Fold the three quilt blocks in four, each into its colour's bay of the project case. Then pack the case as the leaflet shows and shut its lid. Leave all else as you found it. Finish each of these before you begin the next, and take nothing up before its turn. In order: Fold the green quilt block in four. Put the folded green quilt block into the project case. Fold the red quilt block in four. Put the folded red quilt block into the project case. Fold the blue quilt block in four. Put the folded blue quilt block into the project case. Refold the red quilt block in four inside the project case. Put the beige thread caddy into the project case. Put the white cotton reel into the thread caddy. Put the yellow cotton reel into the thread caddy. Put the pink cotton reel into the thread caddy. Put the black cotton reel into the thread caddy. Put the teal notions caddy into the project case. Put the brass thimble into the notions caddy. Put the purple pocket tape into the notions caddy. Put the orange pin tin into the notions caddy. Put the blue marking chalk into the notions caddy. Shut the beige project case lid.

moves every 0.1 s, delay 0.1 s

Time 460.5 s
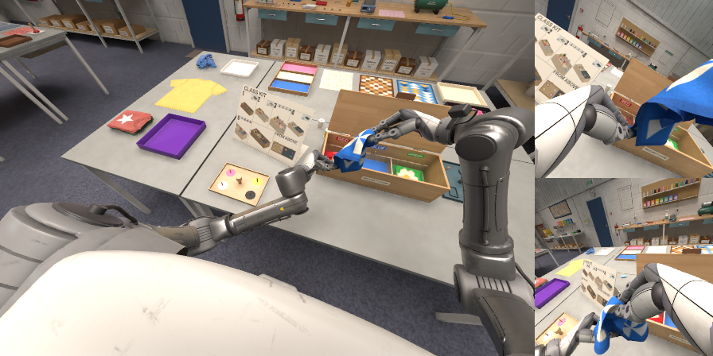C554 R580589353431571513518500598000t517542635i525555636m507555637r488551631e620613255 L564631360590543508509499400000t517457635i518446635m506450635r489448632e446638293 E520554

Rt503527489 L497498500t503473489
R499500499t503527489 L492494502500502502500t503473489
R499502499500500501500t503527489 L486490504500503504500t503473489
R499503499t503527489 L480485505500504505500t503473489
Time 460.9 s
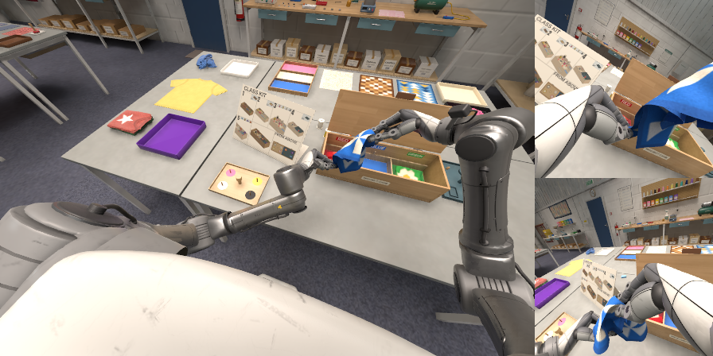C554 R580589353431571513518500598000t517542635i525555636m507555637r488551631e620613255 L562630361589544507508500400000t517457635i518446635m506450635r489448632e445638295 E520554

R498504499500500502500t503527489 L477482506500505506500t503473489e473482533
R498505499t503527489 L476480506500506507500t503473489
R499505499501500502500t503527489 L477480506500506507500t503473489
R499505498t503527489 L479479506500506507500t503473489
